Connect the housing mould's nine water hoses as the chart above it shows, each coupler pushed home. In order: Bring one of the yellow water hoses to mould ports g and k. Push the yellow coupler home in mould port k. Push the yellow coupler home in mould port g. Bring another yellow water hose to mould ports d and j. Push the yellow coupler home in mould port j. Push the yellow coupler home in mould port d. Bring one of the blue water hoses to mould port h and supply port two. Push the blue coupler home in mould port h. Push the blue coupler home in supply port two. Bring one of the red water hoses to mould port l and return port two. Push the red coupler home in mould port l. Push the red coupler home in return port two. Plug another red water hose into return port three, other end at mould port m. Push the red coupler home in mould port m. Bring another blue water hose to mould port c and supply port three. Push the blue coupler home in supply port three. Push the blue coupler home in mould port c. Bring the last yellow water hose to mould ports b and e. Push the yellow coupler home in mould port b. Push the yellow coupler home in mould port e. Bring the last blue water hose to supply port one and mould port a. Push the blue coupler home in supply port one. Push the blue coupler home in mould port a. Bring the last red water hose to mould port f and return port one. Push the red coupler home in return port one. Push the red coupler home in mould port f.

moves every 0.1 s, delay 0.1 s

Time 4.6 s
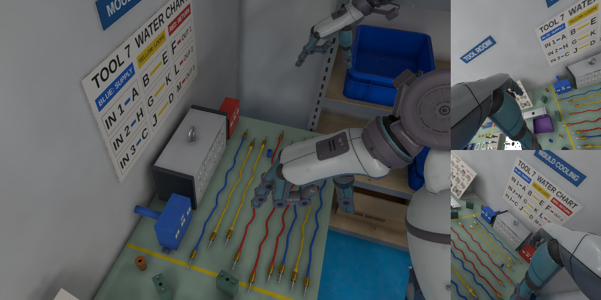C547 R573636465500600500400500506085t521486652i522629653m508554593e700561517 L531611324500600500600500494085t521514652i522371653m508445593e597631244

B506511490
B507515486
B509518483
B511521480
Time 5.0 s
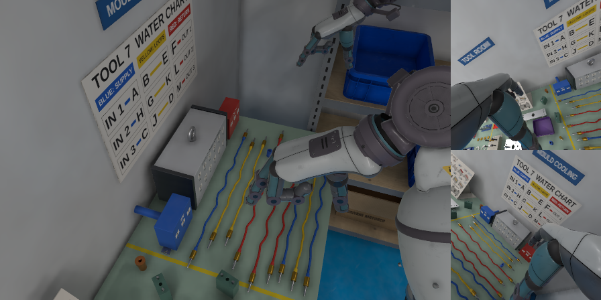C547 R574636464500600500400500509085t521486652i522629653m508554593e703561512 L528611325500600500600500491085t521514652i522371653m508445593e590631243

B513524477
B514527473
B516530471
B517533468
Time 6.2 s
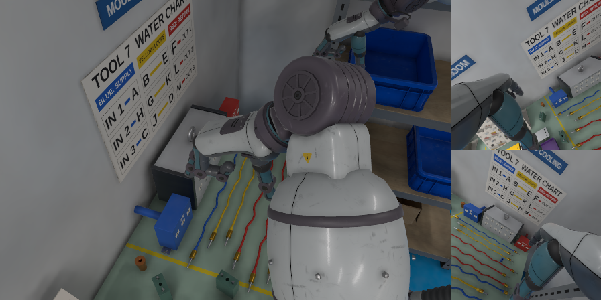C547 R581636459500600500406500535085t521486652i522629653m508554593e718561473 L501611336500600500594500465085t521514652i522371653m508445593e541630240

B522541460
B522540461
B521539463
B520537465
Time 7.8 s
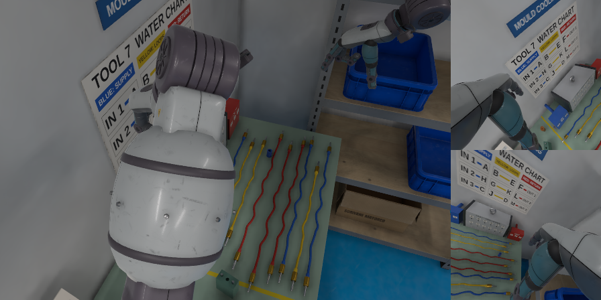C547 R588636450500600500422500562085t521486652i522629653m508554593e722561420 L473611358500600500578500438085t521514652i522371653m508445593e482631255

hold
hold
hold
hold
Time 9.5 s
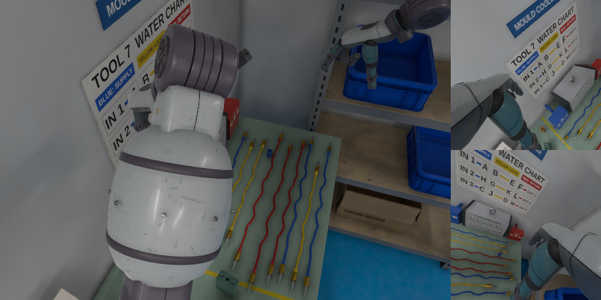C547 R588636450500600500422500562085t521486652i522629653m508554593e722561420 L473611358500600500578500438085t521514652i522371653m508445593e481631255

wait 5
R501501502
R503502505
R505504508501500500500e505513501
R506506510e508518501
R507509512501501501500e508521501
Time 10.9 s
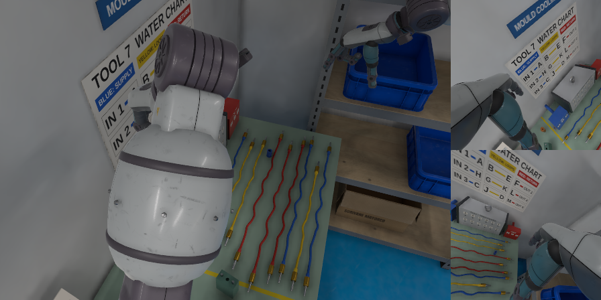C547 R592640457499600502422498563085t521486652i522629653m508554593e726573421 L473611358500600500578500438085t521514652i522371653m508445593e481630255

R506521516502500500500e505540503
R504524515502500499500e502543502
R501526513502499499500
R498528511502498499500e495548502
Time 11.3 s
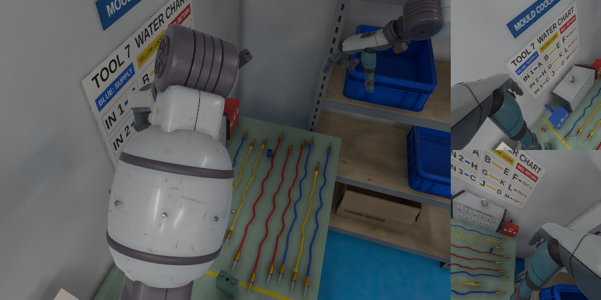C547 R594649463499600504422497563085t521486652i522629653m508554593e728589422 L473611358500600500578500438085t521514652i522371653m508445593e481630255

R494529509502497499500e491546503
R489529507502497499500e488548503
R485531504502497498500e484551503
R481532501502496498500e480549503
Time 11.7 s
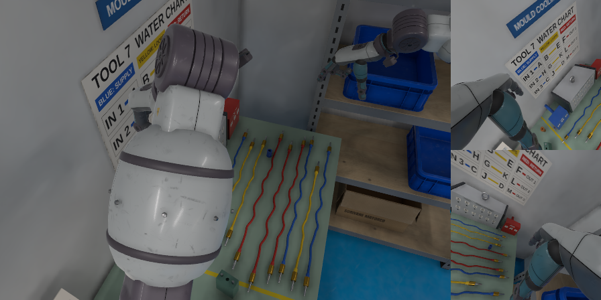C547 R592660467500600506420496560085t521486652i522629653m508554593e725609423 L473611358500600500578500438085t521514652i522371653m508445593e481630255

R476529499502495498500e476546503
R473529496502494498500
R470527493502494498500
R467524491503494498500
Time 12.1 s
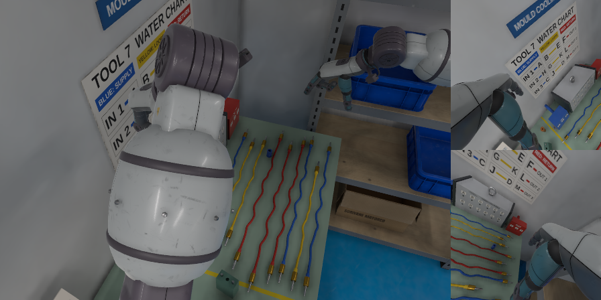C547 R583672467502600508416498554085t521486652i522629653m508554593e716628424 L473611358500600500578500438085t521514652i522371653m508445593e481630255

R465521489503493498500
R465518488503493498500
R465516487503493498500
R466512487503494498500
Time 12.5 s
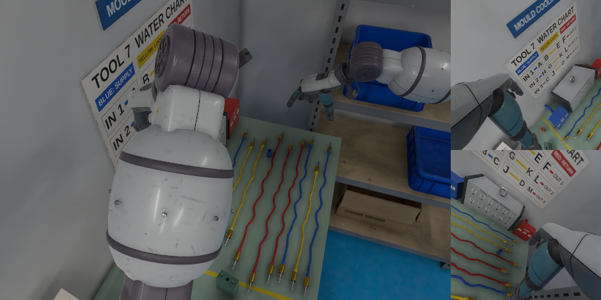C547 R569681463505599512411499546085t521486652i522629653m508554593e702643425 L473611358500600500578500438085t521514652i522371653m508445593e481630255

R468510487503494498500
R471508487503494499500
R474506487503494499500
R477504489502496499500
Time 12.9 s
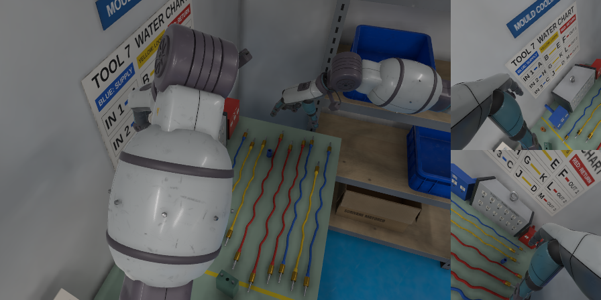C547 R555686457506598517407499537085t521486652i522629653m508554593e687652425 L473611358500600500578500438085t521514652i522371653m508445593e481630255

R481502491502497499500
R486502493502497499500
R491501495
R496500498
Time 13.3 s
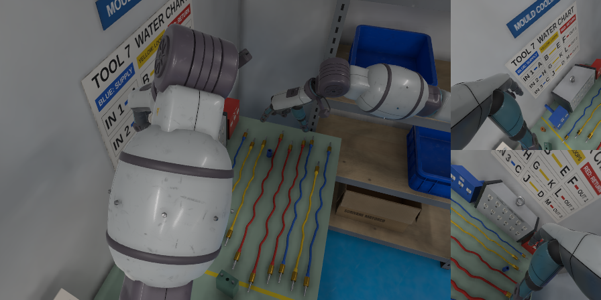C547 R548687454507598519406500533085t521486652i522629653m508554593e681655425 L473611358500600500578500438085t521514652i522371653m508445593e481630255

hold
hold
R500501500
hold
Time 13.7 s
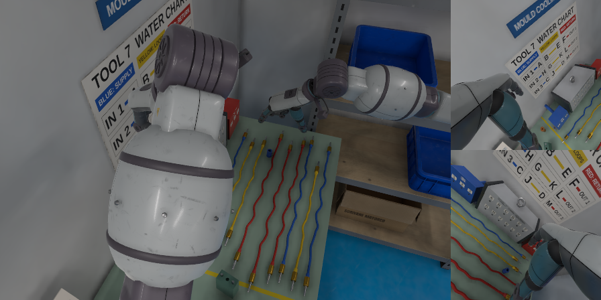C547 R547687454507598520405500532085t521486652i522629653m508554593e680655425 L473611358500600500578500438085t521514652i522371653m508445593e481630255

hold
hold
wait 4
R500502503t500503501i500490502 L503508502500499500500t500497501i499510502e498497494
R499505506t500506501i500486502 L506519504499498501500t500494501i499514502e496494487
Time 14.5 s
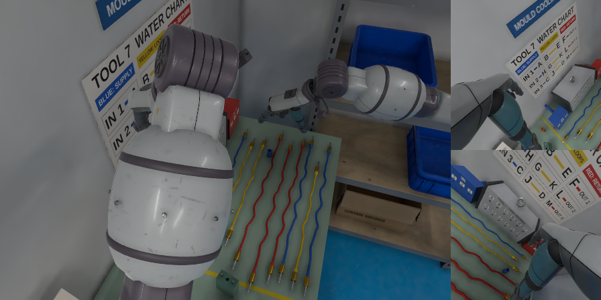C547 R547687454507598520405500532085t521486652i522629653m508554593e680655425 L473611358500600500578500438085t521514652i522371653m508445593e481630255

R498511509t500509501i500485501 L510534505498497502500t500491501i500515501e494489479
R498515511501500500500t500510500i500488500 L511544505498496502500t500490500i500512500e494488477
R498517513t500510500i500490500 L512550506497496501500t500490500i500511500e498499485
R498517514t500511500i500490496 L513551507497496501500t500489500i500510496e503513497
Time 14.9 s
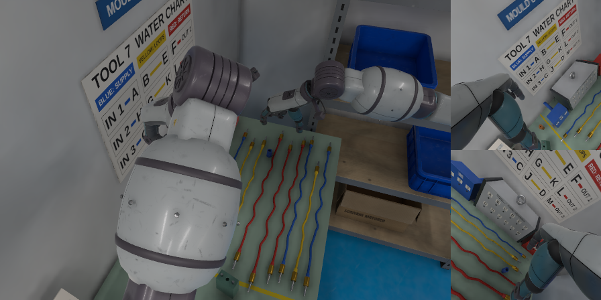C547 R547691457507598520405500532067t522496653i522612654m508554593e680656424 L476623360498600497581500441067t522504653i522388654m508445593e479627248

R497516514t500511500i501489490 L514551508497496501500t500489500i501511490e507521504
R497517514501500500500t500510499i502490485 L515552509497495501500t500490499i502510485e508523505
R497516513t500510494i502491485 L514552509497495502500t500490494i502509485
R497515512t501511487i501496492 L514552509497496502500t501489487i502508491
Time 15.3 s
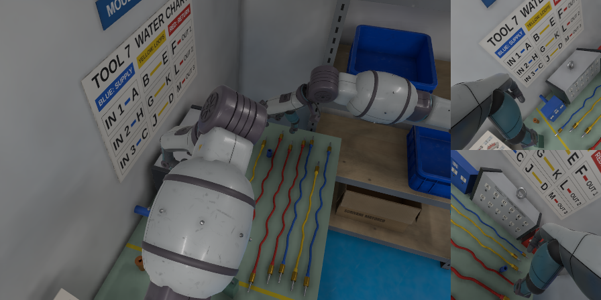C547 R546698462507598521405500532046t522509653i523597644m508554593e678658424 L481644363497600493584499446046t522491653i523403644m508445593e481633248

R496515512501500500500t502511482i501496496 L513552508497496502500t502489482i501509496
R496516512t502509486i501496499 L513551508497496502500t502491486i502510499
R496517513t501504492 L513551508497495502500t501492492i501505499e510521510
R497517514501500500500t500503498 L513551508497495502500t500491498i500504500e510520511
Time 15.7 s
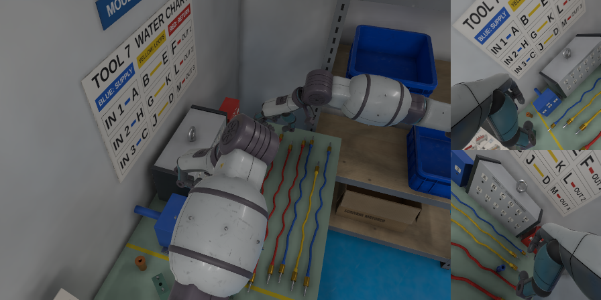C547 R544704467507597522405500532028t524523636i525590635m508554593e676660423 L487665366495599488587499452026t524477636i525415635m508445593e486643252

R497517514 L512550509497496502500t500492499i500502500e511520511
R497516514t500503500 L511550509497496502500t500494500e513521511
R497517514501500500500t500499501i500499499 L512551510498495502500t500498500e515522513
R496517514t500501500i499500500 L514554509498495502500t500498500e516523514
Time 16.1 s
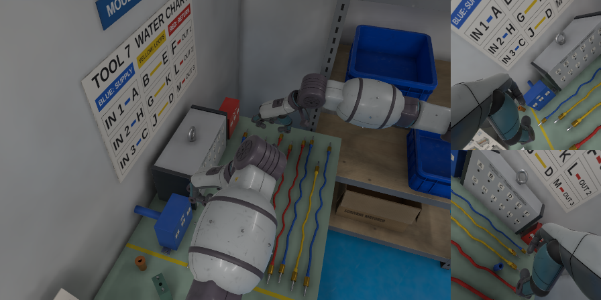C547 R543711473508597522405500532024t524526634i525588635m508554593e673661422 L491685369493598483590499457015t524467633i526419635m508445593e490651257

R497518513501500500500 L516555509497496502500t500502500i500501500
R496516513i500501500 L516554507497496502500t500499499i500504499m500500498
R497515512501500500500 L515549507498496502500t501500500i500500501m500501500
R497514511 L514545506498496502500t500497499i500501499m500500499e516518512
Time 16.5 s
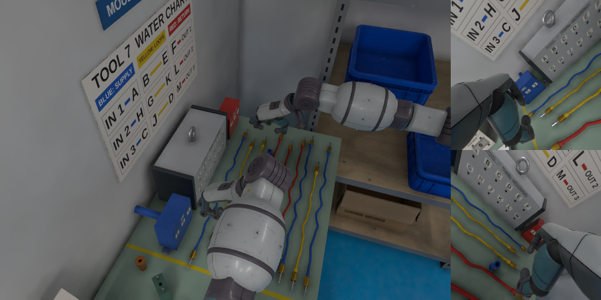C547 R541718479508597523405500532024t524527634i525588635m508554593e669663421 L497707373492597479593499463014t524467633i526420635m508445592e497661263

R498511508 L509532504498497502500t500499500i500498500m500500501
R499508505501500500500 L507521502
L503510501
R500502500
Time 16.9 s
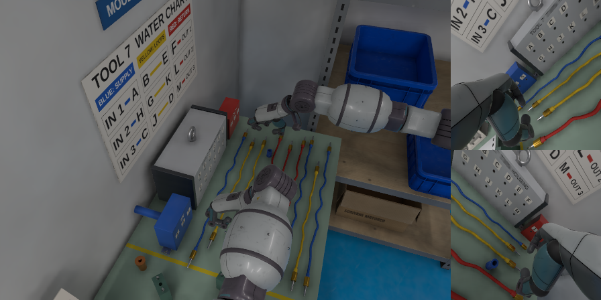C547 R540723482508597524405500532024t524527634i525589635m508554593e667664421 L501721374491597475595500468012t524465633i526419635m508446592e502667267

hold
hold
hold
R500500500
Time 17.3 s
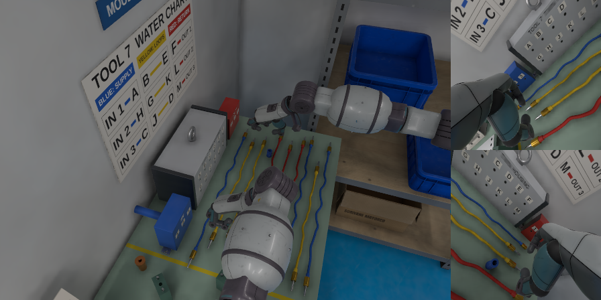C547 R540723482508597524405500532024t524527634i525589635m508554593e666664421 L502722374491597476595500467012t524465633i526419635m508446593e503667267

hold
R501501500 L501501500
hold
hold
hold
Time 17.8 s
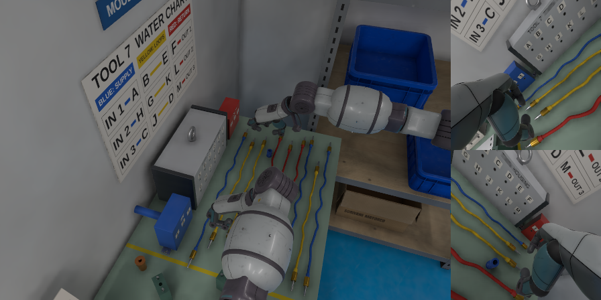C547 R541723482508597524405500532024t524527634i525589635m508554593e667665420 L502722374491597476595500467012t524465633i526419635m508446593e503667267

R500504499498501501500 L501505501502500499500t500501500i500499500
R501510499495502502500 L502511503505500498500
R502517498491504504500 L503518506508500497500
R503519499490505505500 L504519509511500496500
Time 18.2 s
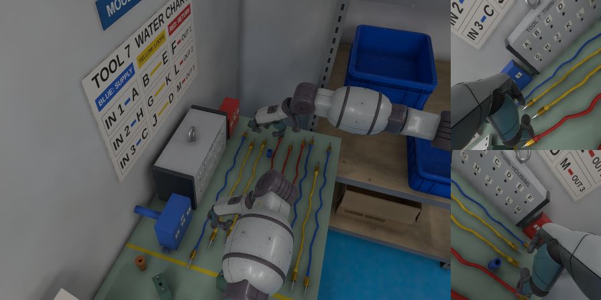C547 R541726482507598520406500534024t524527634i525589635m508554593e667665420 L503726375493598480595500467013t524466633i526418635m508446593e504669266

R505521500490505504500 L504521508511501496500e505510485
R505522500491504503500 L503521506510501497500e504509485
R503519500493503503500 L502520504509501498500e504508487
R501519498494501503500 L501519502507500498500
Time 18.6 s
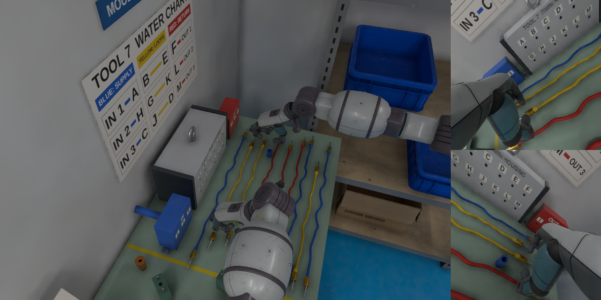C547 R542734481502600506408500540024t524527634i525589635m508554593e666668418 L504734379498600493594500467013t524466633i526418635m508446593e506673261

R500516498496500502500 L500516501505500498500
R500513499497500502500 L500512501
R501508500 L501508500502500499500
R501505500
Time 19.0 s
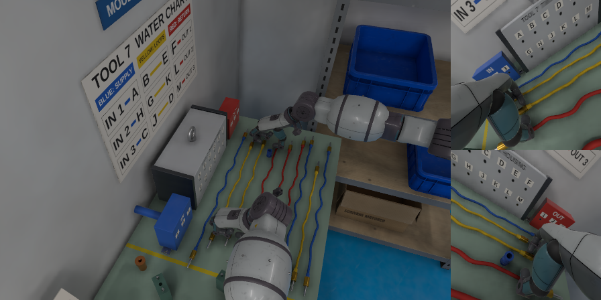C547 R542740480499600500409499540024t524527633i525589635m508554593e665670417 L505740380500600499594500467013t524466633i526418635m508446593e508676258

L500501500
Rt500502500i500499500 Lt500499500i500501500
Rt500505500i500495500 Lt500495500i500504500
hold
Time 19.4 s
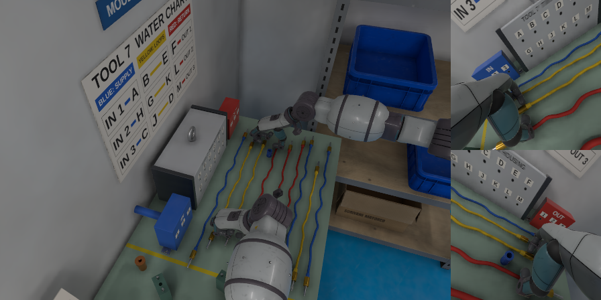C547 R542740480500600500409500540023t524528633i525588635m508554593e665670417 L505740380500600500594500467013t524465633i526419635m508446593e508676257

Rt501500500i501495500 Li500504500
Ri501495500 Li501504500
Lt500498500i501504500
Rt500499501i500496500 Lt500498500i501504500
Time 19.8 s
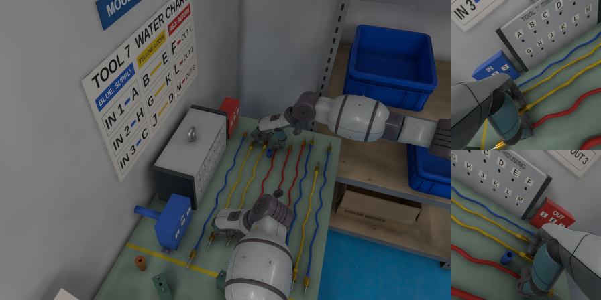C547 R542740480500600500409500540019t524528632i526582635m508554593e665670417 L505740380500600500594500467006t524462633i527424635m508446593e508676257

Ri500496500 Lt500497500i500504500
Ri500496501 Lt500496500i500504501
Ri500495501 Lt500500499i499500500
Ri501495500 Lt500497499i500502499m500500499
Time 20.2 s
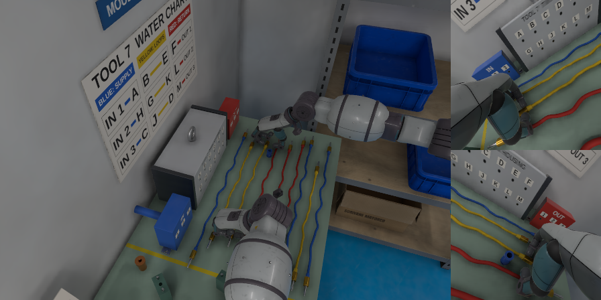C547 R542740480500600500409500540017t524528633i526577636m508554593e665670417 L505740380500600500594500467003t524460634i527427636m508446593e508676257

Ri501494500 Lt500494498i501505498m500500496
Ri501494500 Lt500493498i501506498
Ri501495500 Lm500500496
Ri501494500 Li501506497m500500496
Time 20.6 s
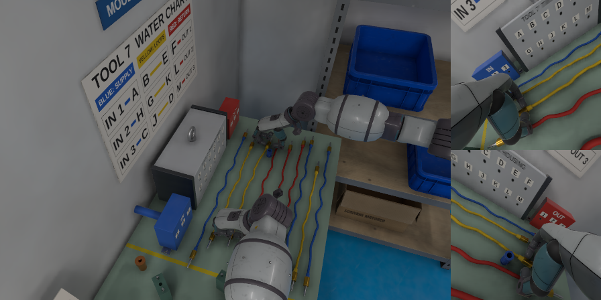C547 R542740480500600500409500540014t524528633i527570636m508554593e665670417 L505740380500600500594500467002t524459633i527428635m508446589e508676257

Ri500494499 Lm500500496
Ri500495499 Lm500500496
Ri500499500 Lm500500496
Rt501503500i501498499m500500499
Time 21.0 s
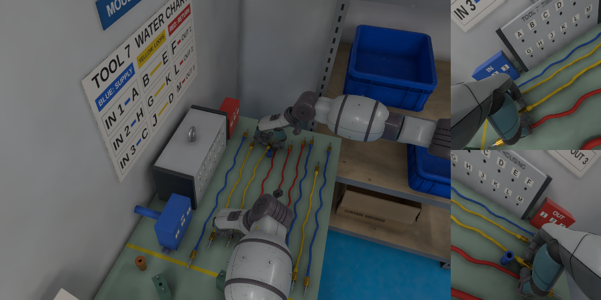C547 R542740480500600500409500540011t524528633i528564635m508554592e665670417 L505740380500600500594500467002t524459633i527428635m508445583e508676257

Rt500501501i500499500m500500501 Lm500500496
Rt501500501m500500501
Rt500502500i500497499m501500500
Rt501505499i501495497m501500496 Lt501494497m500499498
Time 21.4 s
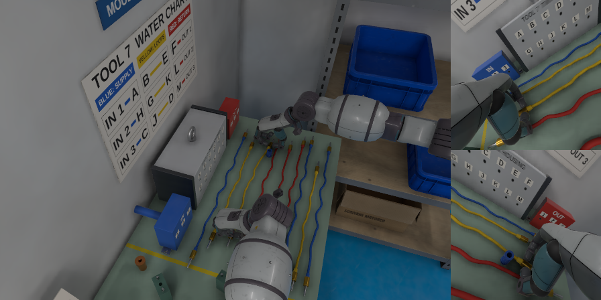C547 R542740480500600500409500540010t524529633i528564635m508554593e665670417 L505740380500600500594500467002t524459633i527428635m509445580e508676257

Rt501506499i501495497
Rt501506498i501495497m500500496
Rt500506498i501494497m500500496
Rm500500496
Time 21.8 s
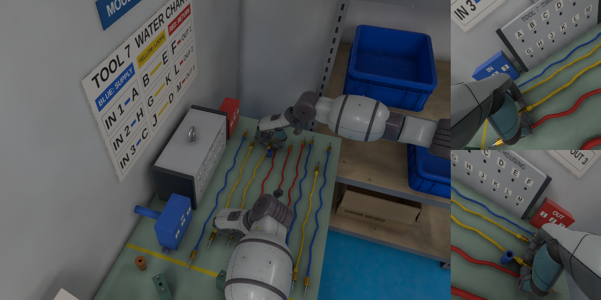C547 R543740480500600500409500540005t524532633i528562635m509554588e665670417 L505740380500600500594500467002t524459633i527428635m509444578e508676257

Rm500500496
R499505500t500505498m500500496 L499502500
L500502500
Rm500500496 L500502500
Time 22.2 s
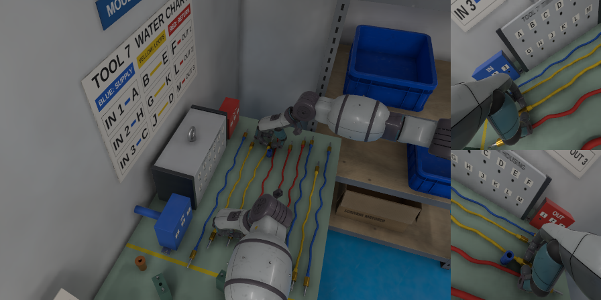C547 R542740480500600500409500540004t524534633i528563636m509554583e665670417 L505740380500600500594500467002t524459633i527428635m509444578e508676257

hold
hold
Rm500501498
hold
hold
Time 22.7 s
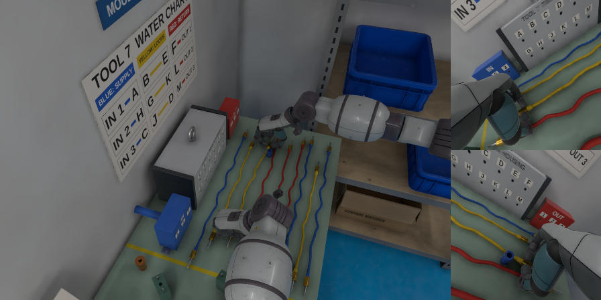C547 R542740480499600500409500540004t524535634i528564636m509555579e665670417 L505740380500600500594500467002t524459633i527428635m509444578e508676257

R499505501 L500501501
hold
hold
R500505501
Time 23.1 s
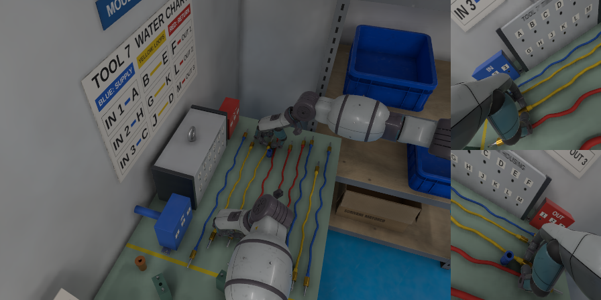C547 R542740480499600500409500540004t524535634i528564636m509555579e665670417 L505740380500600500594500467002t524459633i527428635m509444578e508676257

hold
R500504500 L499500501
R499502500 L499497501
R499498501 L499494501
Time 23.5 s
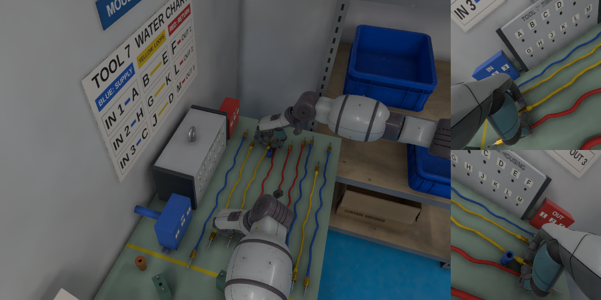C547 R542740480499600500409500540004t524535633i528564636m509555579e665670417 L505740380500600500594500467002t524459633i527428635m509444578e508676257

R499493501 L500491501
R500488501 L500488501
R501486500 L500487500
R501491500 L500491500
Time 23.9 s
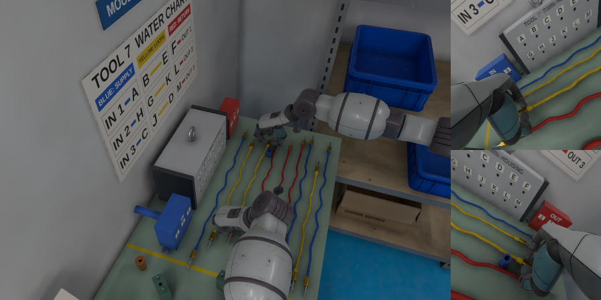C547 R542736480499600500409499540004t524535634i528564636m509555579e666669417 L505736380500600500594500467002t524459633i527428635m509444578e507676257

hold
L500501500
L500501500
hold
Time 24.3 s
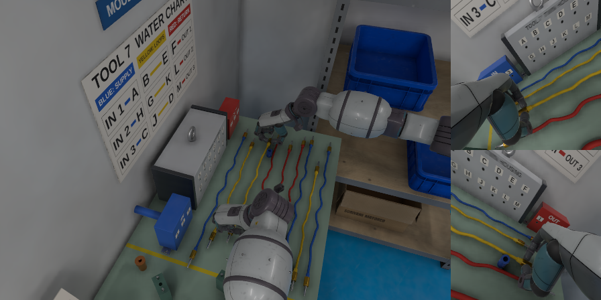C547 R542735480499600500409499540004t524535634i528564636m509555579e666668418 L505734380500600500594500467002t524459633i527428635m509444578e507675257

hold
R501501499
R501502499 L501502499
R501502499 Le498498500
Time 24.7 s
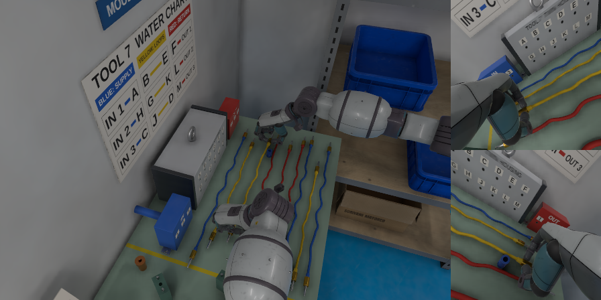C547 R542735480499600500409499540004t524535634i528564636m509555579e666668418 L505734380500600500594500467002t524459633i527428635m509444578e507675257

hold
hold
hold
hold
hold
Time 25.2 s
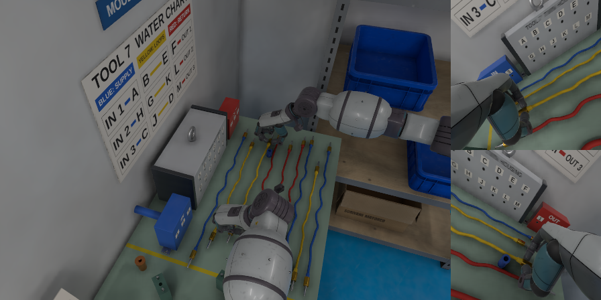C547 R542735480499600500409499540004t524535634i528564636m509555579e667668418 L505735380500600500594500467002t524459633i527428635m509444578e506674257

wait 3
R500501508500499500500 L502501506
R500501516500498500500 L505502513
R499501522500497500500 L508503519
R499501524500497500500 L509503522
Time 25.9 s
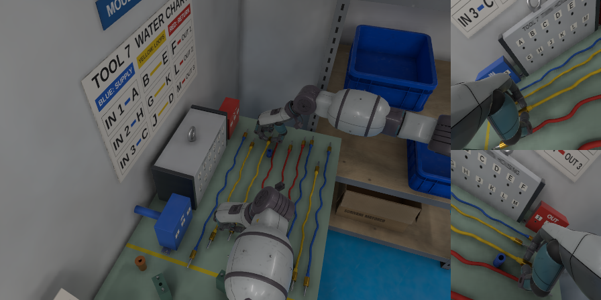C547 R542735484499600500408499539004t524535634i528564636m509555579e665668418 L506735383500600500594500467002t524459633i527428635m509444578e507675259

R499501524500497500500 L508503522
R499500524500497500500 L508502522500499500500e507500523
R499502522500497500500 L507502521e507499521
R499504520500497500500 L505504519e507500519
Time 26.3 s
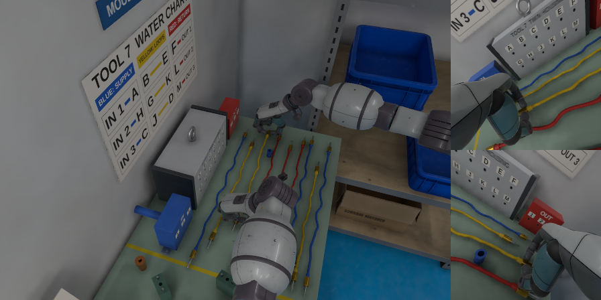C547 R542736494499600500406500534004t524535634i528564636m509555579e658665420 L509736392500600499595499467002t524459633i527428635m509444578e511676268

R499507514 L503508512e507502511
R500510506t501503498i502494496 L502511505t501495498i501504498e505503504
R500507501t500501500i500498499 L501509500t500498500i500502500e502502500
Rt500499500i499500500 Lt500501500i500499500
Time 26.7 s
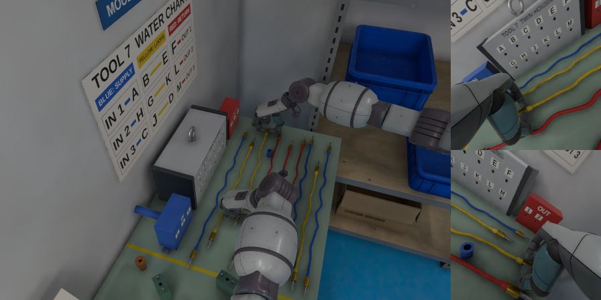C547 R541739499499600499405500532004t524535634i528564636m509555579e651664420 L511740396500600499595499467002t523459633i527428635m509444578e513676274

R500500500i499500500
Rt500498500i500501500 Lt500501499i500499499
Rt500498500 Lt500501500
Rt500496500i499503500 Lt500503500i499497500
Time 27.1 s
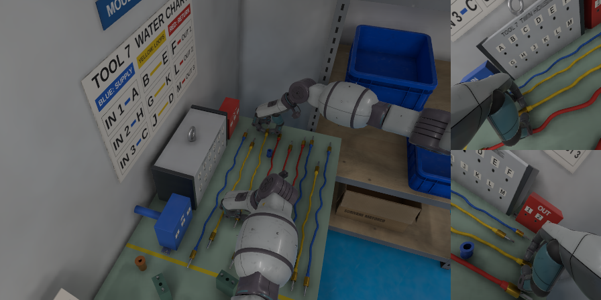C547 R541739499499600500405500532007t524533634i527566637m509555578e651664420 L511740396500600499595500467005t523461633i527427635m509444578e513676274

Rt500494500i499508500m500499504 Lt501507500i499491500m500501504
Rt501492501i499512499m500500507 Li499493500m500501507
Rt501496500i499513499m500500507 Lt501502500m500499509
Rm499500508 Lm500500508
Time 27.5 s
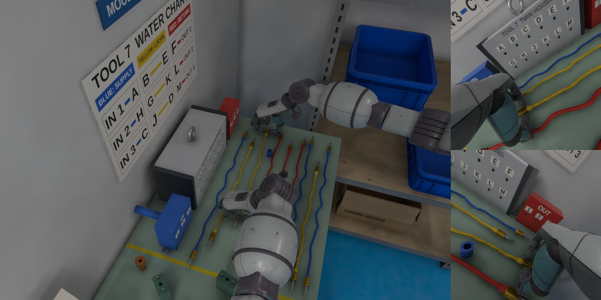C547 R541739499499600500405500532020t524525634i526577636m509555585e651664420 L511740396500600499595500467014t524467633i526419635m509445585e513676274

Rt500501499m499500507 Lt500498500m500500507
Rm500499506 Lm500501505
Rm500500503
hold
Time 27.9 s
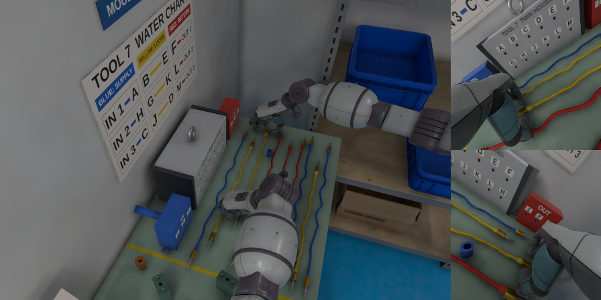C547 R541739499499600500405500532021t524526633i526582636m509554592e651664420 L510740396500600499595500467012t524465633i526419635m509446592e513676274

hold
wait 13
Rt500501500
hold
Rt500501500
